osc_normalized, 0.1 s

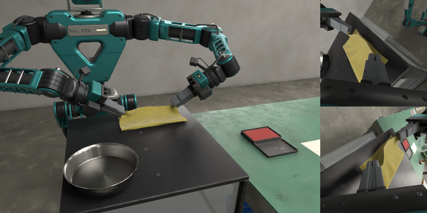R 460 62 912, -15 82 -56, 37 57 73, 1. L 450 249 913, -7 -83 -56, -43 53 -73, 2. Camera 1145 -12 1236, -87 26 -41, 28 96 0

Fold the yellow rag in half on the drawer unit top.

[0.000, 0.000, 0.000, 0.000, 0.000, 0.000, 1.00, 0.000, 0.000, 0.000, 0.000, 0.000, 0.000, 0.99]
